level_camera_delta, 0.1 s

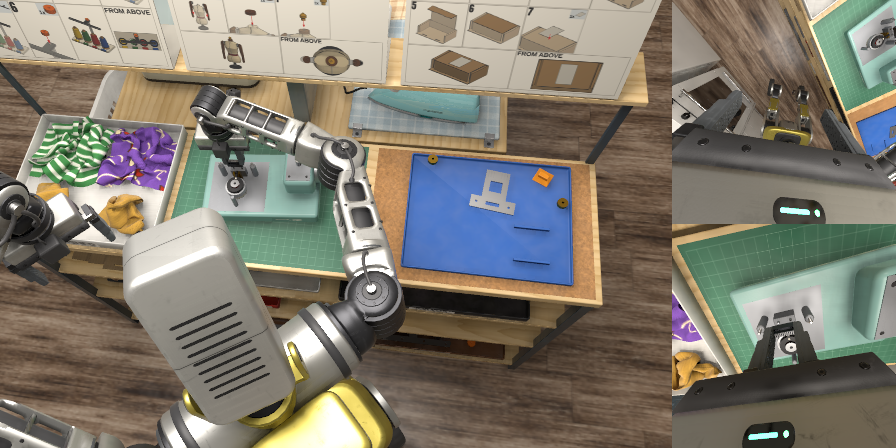R -312 1123 673, -1 100 0, 100 1 -6, 27. L -469 814 321, 0 100 0, 80 0 60, 110. Base. Camera 1236, -6 91 41, 100 7 0

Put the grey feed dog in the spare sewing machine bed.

R500502500500500500473 B500500500
